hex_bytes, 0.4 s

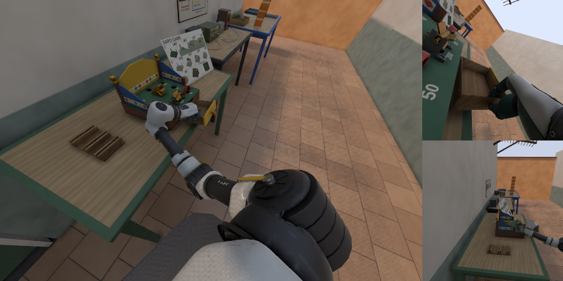R -36 502 547, 41 88 22, 61 -45 65, 0, tips 10 41 123, 23 50 125, 9 57 127, -9 41 58, -20 39 54. Base. Head -46 46. Camera 573, 7 78 63, 100 -9 0

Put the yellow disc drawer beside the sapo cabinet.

86B7DA7FE830824898FFF800800800800800800800800800800800800800800800800800800800800
